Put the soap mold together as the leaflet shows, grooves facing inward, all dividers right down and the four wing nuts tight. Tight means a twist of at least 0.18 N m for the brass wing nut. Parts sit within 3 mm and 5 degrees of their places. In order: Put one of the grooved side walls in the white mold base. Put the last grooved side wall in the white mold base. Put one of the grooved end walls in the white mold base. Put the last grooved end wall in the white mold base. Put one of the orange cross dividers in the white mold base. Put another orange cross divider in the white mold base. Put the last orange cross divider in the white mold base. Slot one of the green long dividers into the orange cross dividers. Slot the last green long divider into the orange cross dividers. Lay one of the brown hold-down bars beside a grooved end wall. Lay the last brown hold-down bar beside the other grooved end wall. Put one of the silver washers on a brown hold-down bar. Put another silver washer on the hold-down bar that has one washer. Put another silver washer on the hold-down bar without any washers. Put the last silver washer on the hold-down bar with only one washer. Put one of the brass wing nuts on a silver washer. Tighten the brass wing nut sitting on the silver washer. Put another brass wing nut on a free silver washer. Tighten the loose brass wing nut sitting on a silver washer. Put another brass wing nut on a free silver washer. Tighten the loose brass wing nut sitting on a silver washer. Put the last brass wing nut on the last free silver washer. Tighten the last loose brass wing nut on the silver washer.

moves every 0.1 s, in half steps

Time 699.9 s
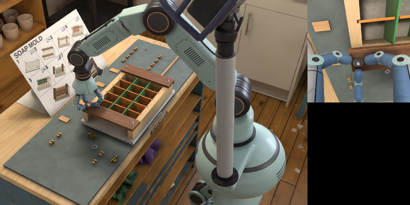C541 R433769547501600500544500410029t500477633i519511633m480511632e504659533

hold
hold
hold
R500490500
R501474496
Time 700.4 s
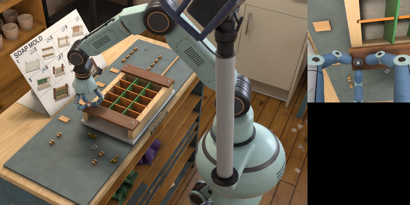C541 R433767547501600500544500410031t500476633i520512633m479511632e504659533

R504466482500496500500
R512468460500492500500
R518490430500486500500
R525520405500480500500
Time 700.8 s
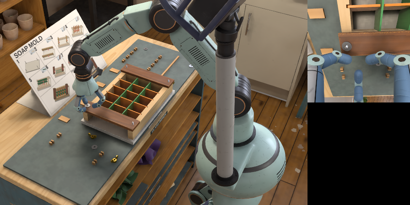C541 R436763536500600501551500414031t500476633i520512633m479511632e508654529

R529546394500478500500
R531560394500478500500
R526564407498482499500
R520558431498486499500
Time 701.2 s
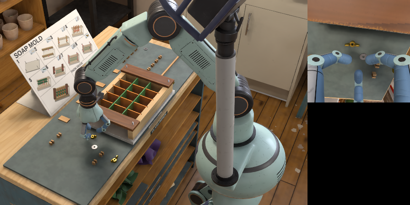C541 R442776515500600501564500423031t500476633i520512633m479511632e506655521

R513544458500490500500
R507526479
R503512492
R500504500
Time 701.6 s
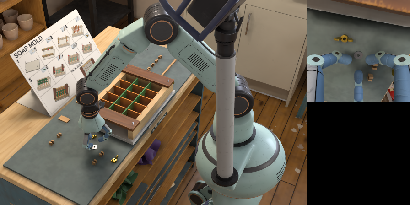C541 R443781510500600501566501425031t500476633i520512633m479511632e503657518

hold
hold
hold
R500510500
R500522500
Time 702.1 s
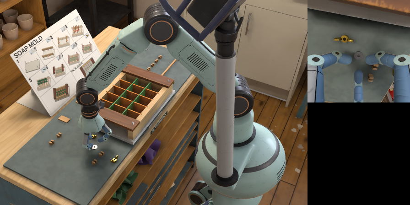C541 R443781511500600501566501425031t500476633i520512633m479511632e503658518

R500530500
R500532500
R500526500
R500516500
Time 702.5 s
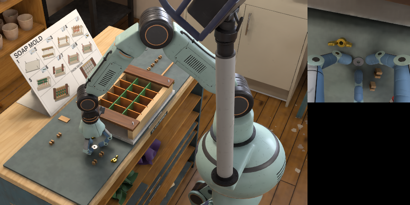C541 R443788511500600501566500425031t500476633i520512633m479511632e500661518

R500506500
R500502500
hold
Rm500501500
Rt500506500i496497500m504498500
hold
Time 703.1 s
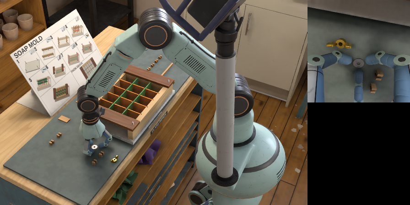C541 R443789511500600501566501425031t500476633i520512633m480511632e499661518

Ri496497500m504498500
Rt500503500i496498500m504498500
Rt500503500i496498500m504498500
Rt500503500i496498500m504498500
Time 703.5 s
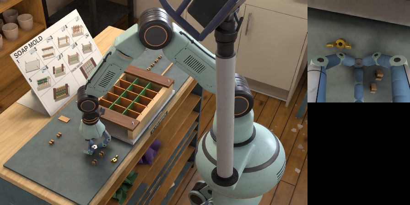C541 R443789511500600501566501425018t500483633i515508633m485509632e499661518

Rt500501500i499500500m504498500
Rt500500499i498499499m501499499
R500498500t500502498i495497497m504498497
R500492500t500503498
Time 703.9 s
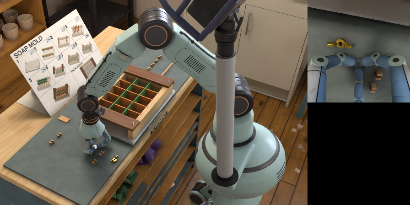C541 R443789510500600501566501425015t500484632i513508633m486508632e499661518

R500484500i495497497
R500480500
R500478500
R500478500
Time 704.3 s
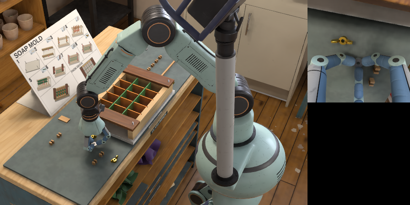C541 R443784511500600501566501425015t500484632i513508633m486508632e501659518

R500486500
hold
R500500500
hold
R502498501
R513486505
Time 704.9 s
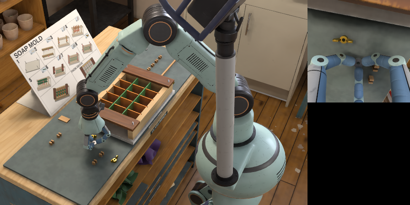C541 R443783511500600501566501425015t500484632i513508633m486508632e503658518

R526470509
R549446517
R572426525
R585418530
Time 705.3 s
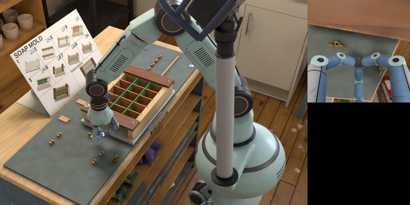C541 R453772514500600501566501425015t500484632i513508633m486508632e514648520

R591420532
R592434534499500497500
R588456533
R570492525
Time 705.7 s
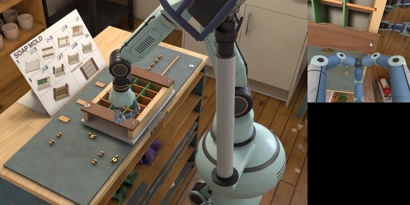C541 R471759520499600500566501425015t500484632i513508633m486508632e537637523

R546522514
R523534508
R507532505
R502522501
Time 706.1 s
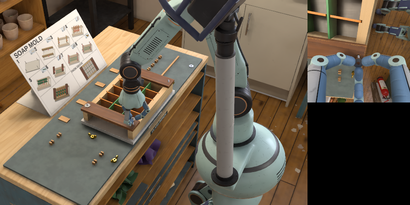C541 R480764523500600500566500425015t500484632i513508633m486508632e537637523

R502512501
hold
hold
Ri496496496m504497497
